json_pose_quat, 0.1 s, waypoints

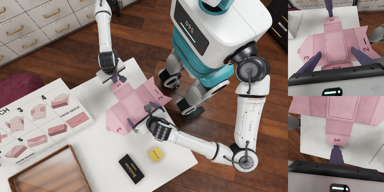R 464 -110 858, 2 -10 -99, 99 16 0, 0. L 427 112 858, 9 -57 -81, -99 -16 0, 128. Base. Camera 482 313 1793, -11 -27 -95, -88 48 -3
{"right": {"position": [0.464, -0.110, 0.858], "rotation": [0.039, 0.648, 0.760, -0.031], "gripper": 0.000}, "left": {"position": [0.427, 0.112, 0.858], "rotation": [0.197, 0.724, -0.619, 0.232], "gripper": 0.128}, "base": [0.000, 0.000, 0.000]}

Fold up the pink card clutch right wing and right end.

{"right": {"position": [0.463, -0.104, 0.860], "rotation": [0.028, 0.649, 0.760, -0.023]}, "left": {"position": [0.426, 0.111, 0.852], "rotation": [0.195, 0.725, -0.620, 0.228]}}
